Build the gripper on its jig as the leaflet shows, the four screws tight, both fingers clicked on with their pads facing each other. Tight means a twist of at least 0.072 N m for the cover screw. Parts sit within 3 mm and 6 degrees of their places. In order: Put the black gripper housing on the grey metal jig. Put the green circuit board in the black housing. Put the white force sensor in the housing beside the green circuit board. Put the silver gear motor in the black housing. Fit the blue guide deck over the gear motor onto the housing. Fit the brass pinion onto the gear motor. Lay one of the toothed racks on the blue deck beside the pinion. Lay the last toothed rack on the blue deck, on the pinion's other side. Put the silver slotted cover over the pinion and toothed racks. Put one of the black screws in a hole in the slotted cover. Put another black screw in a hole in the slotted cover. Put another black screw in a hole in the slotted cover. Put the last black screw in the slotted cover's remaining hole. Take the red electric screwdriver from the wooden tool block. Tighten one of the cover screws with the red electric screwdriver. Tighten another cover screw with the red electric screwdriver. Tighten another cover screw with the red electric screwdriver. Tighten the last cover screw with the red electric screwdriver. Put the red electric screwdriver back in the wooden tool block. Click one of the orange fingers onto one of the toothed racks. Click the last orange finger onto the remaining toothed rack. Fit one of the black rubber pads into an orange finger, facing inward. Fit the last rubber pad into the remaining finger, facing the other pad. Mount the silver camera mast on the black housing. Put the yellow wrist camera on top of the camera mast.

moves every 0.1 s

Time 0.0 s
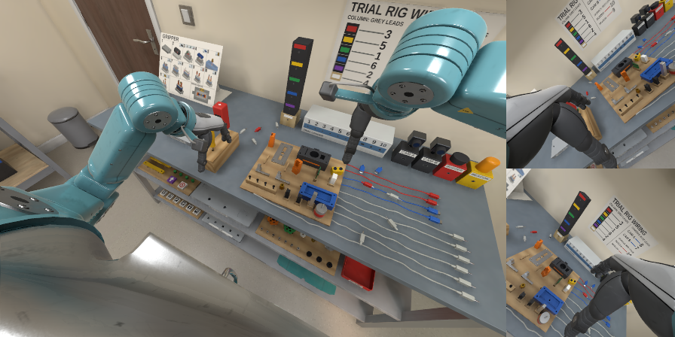C551 R553567328500600500545500589096t515488623i521606624m504606625e602530264 L476588338500600500455500411096t515512623i521394624m504394625e412587301 E527551

hold
B503502494
B510507481
B519514463
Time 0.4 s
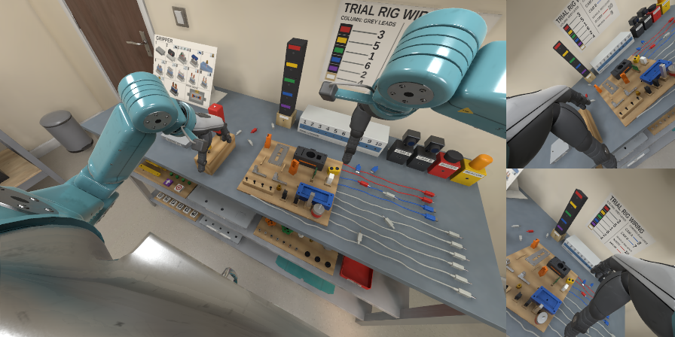C551 R553567328500600500545500589096t515488623i521606624m504606625e602530266 L476588338500600500455500411096t515512623i521394624m504394625e411587300 E527551

B527520449
B531522441
B531522441
B527519447
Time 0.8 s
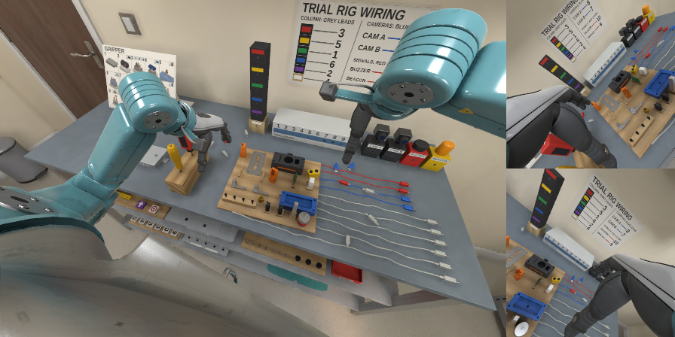C551 R553567328500600500545500589096t515488623i521606624m504606625e602530264 L476588338500600500455500411096t515512623i521394624m504394625e411587297 E527551

B520514460
B511508478
hold
hold
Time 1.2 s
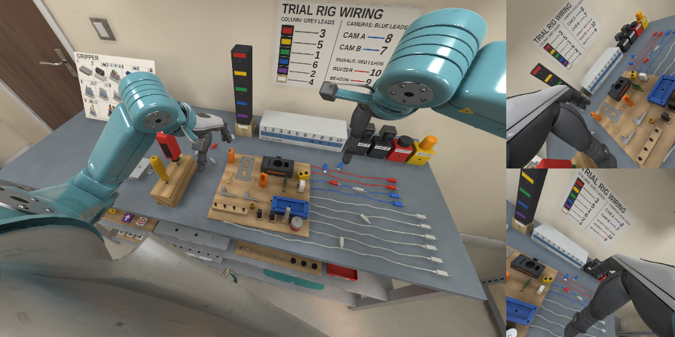C551 R553567328500600500545500589096t515488623i521606624m504606625e602530264 L476588338500600500455499411096t515512623i521394624m504394625e412587301 E527551

hold
hold
hold
hold
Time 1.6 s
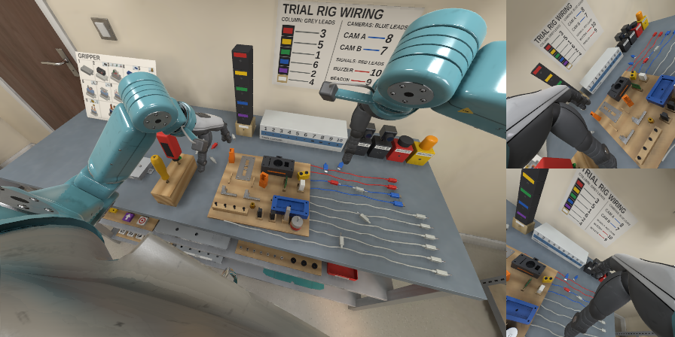C551 R553567328500600500545500589096t515488623i521606624m504606625e602530264 L476588338500600500455500411096t515512623i521394624m504394625e412587301 E527551

hold
R500501500 L500501500
R500506501e501499500 L500506501e494500502
R500515501e502502500 L501514502e481494508
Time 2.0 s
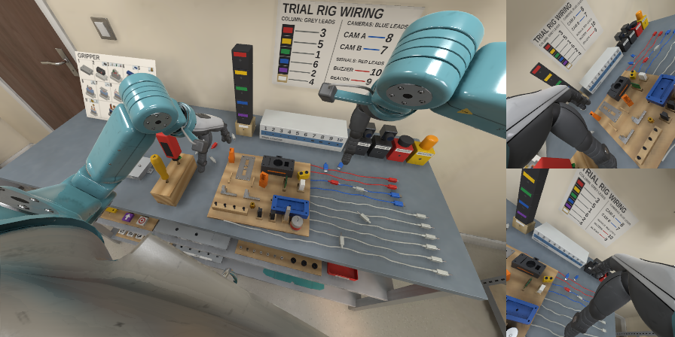C551 R553568328500600500545500589096t515488623i521606624m504606625e602528264 L476588338500600500455500411096t515512623i521394624m504394625e411586301 E527551

R501521500e503508501 L501523502499500500500e481499508
R500524500e503512501 L501527502498500500500e490512504
R500521500e502512502 L501526502e499521502
R500515499e502509502 L500519501499500501500e502519503
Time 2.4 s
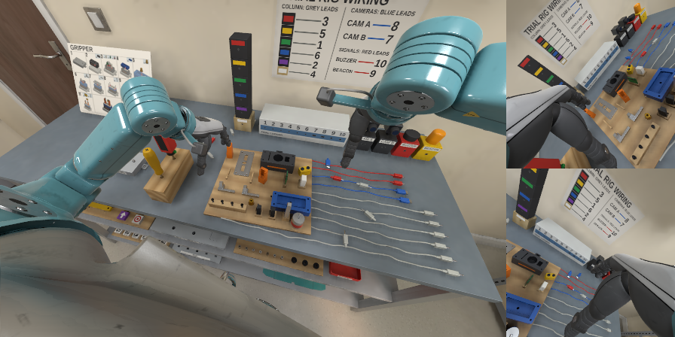C551 R552568326500600500545500589096t515488623i521606624m504606625e602525263 L475590337500600498455498411096t515512623i521394624m504394625e405581301 E527551

Re501502500 L500509500e502510503
hold
hold
hold
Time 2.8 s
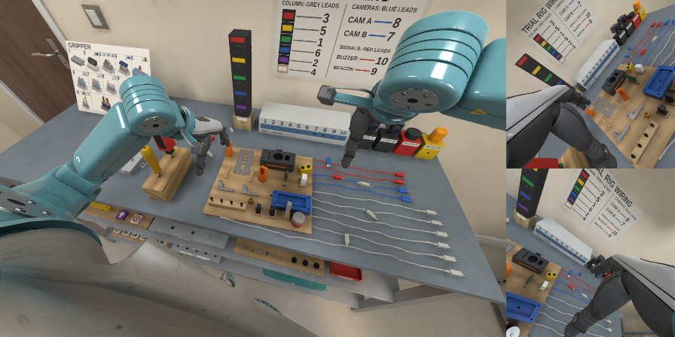C551 R552567325500600500545500589096t515488623i521606624m504606625e602523262 L475589336499600498455497411096t515512623i521394624m504394625e406581302 E527551

hold
E502500
E518502
E543504
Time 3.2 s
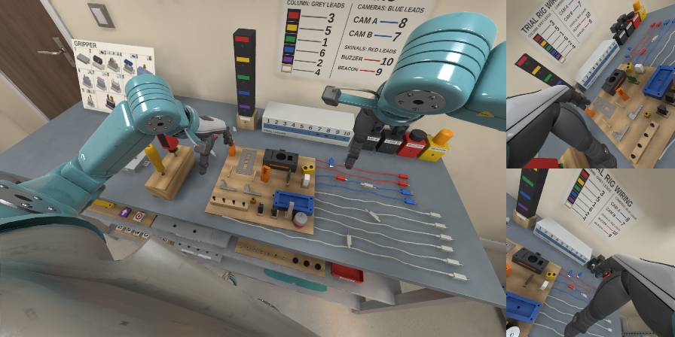C551 R556567323500600500548500587096t515488623i521606624m504606625e603523258 L479589337499600498452497413096t515512623i521394624m504394625e408581305 E529551

E564506
E567506
E549504
hold
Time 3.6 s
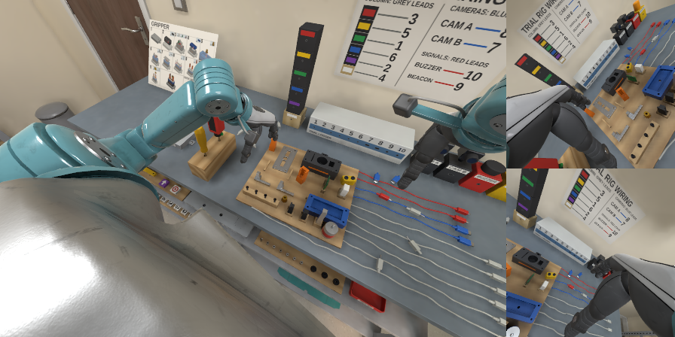C552 R577567307500600500569500572096t515488623i521606624m504606625e607522232 L506589340498600498431497428096t515512623i521394624m504394625e430581327 E544552

hold
hold
hold
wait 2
R504494493 L509503503500499500500t500498501i500502501m500502500e505497505
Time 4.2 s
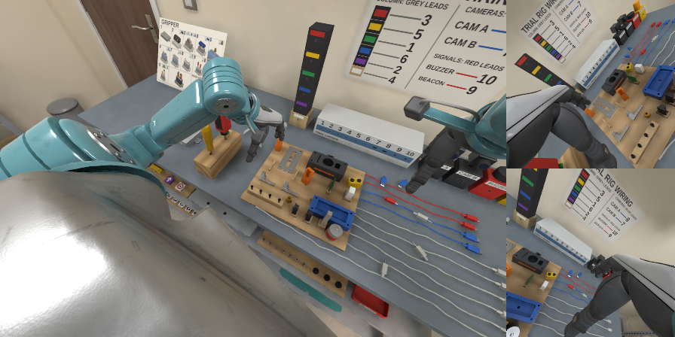C552 R578567305500600500570500571096t515488623i521606624m504606625e607522230 L509589340498600498430497429096t515512623i521394624m504394625e432581328 E545552

R509487485 L519506506500498500500t500493501i500507501m500508500e512495510
R516485475 L528508508501497499500t500489501i500511501m500512500e523500509
R521486467 L534510509501496499500t500488500i500512500m500512500
R525487461 L541512511500495499500t500495500i500504500m500505500
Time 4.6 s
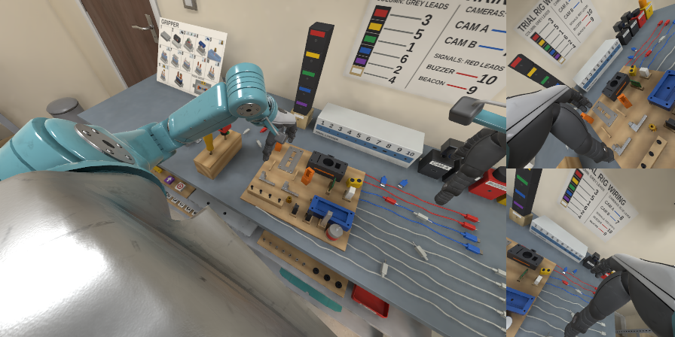C552 R584561296500600500570500571096t515488623i521606624m504606625e612520220 L519592343499600498433498426081t515501624i521406625m504405625e441581331 E545552

R527487457 L545514513500494499500t500498500m500501500
R528488455 L547515514501494499500t500494501i500504500m500503500
R528488454 L547514514501494499500t500498500i500502500m500502500
R528488454 L546514513501494499500t500495500i500502500
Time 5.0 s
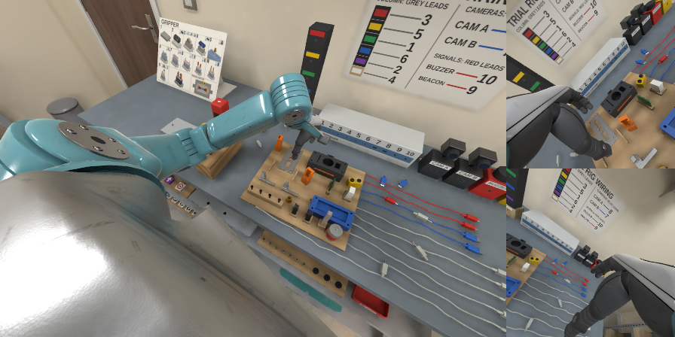C552 R596556277500600501570500571096t515488623i521606624m504606625e618520198 L539598349499600498439498420072t515496625i521410625m504408625e460584331 E545552

R528488455 L546515513501494499500t500501500m500501500
R528488455 L544517513501494499500
R528488455 L540519512501495499500
R528488455 L533521510501496499500
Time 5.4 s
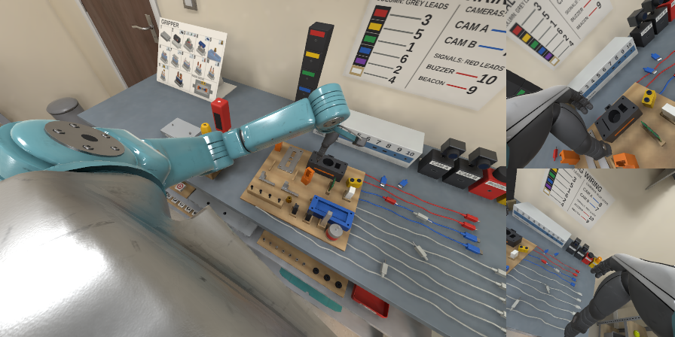C552 R607551260500600501570500571096t515488623i521606624m504606625e617523174 L555604354499600499446499416073t515497625i521409626m504409625e476584329 E545552

R527488455 L526522507501496499500
R527488455 L517522505501497499500
R528488455 L510520503
R528488454 L504516502
